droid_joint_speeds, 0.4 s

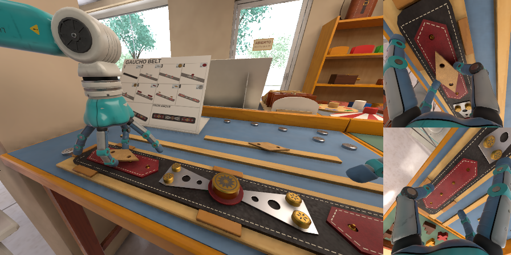R joints 63 67 -54 142 89 -95 96, 294 -234 945, 0 0 -100, 99 -17 0, 68, tips 0 -41 123, 96 0 109, 0 41 123, -96 0 108. L joints 73 63 -75 123 -96 82 90, 377 224 894, 0 0 -100, 97 25 0, 39, tips 0 25 123, 89 0 113, 0 -28 123, -89 0 114. Torso joints 429. Base. Camera 168 18 1058, 91 18 -38, 19 -98 0

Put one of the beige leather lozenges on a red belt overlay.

[0.00, 0.00, 0.00, 0.00, 0.00, 0.00, 0.00, 0.46, 0.000, 0.000, 0.000, 0.000, 0.000, 0.000, 0.000, 0.000, 0.000, 0.000, 0.000, 0.000, -0.02, -0.01, -0.01, -0.01, -0.02, -0.01, -0.01, 0.81, 0.000, 0.000, 0.000, 0.000, 0.000, 0.000, 0.000, 0.000, 0.000, 0.000, 0.000, 0.000, 0.000, 0.000, 0.000, 0.000]
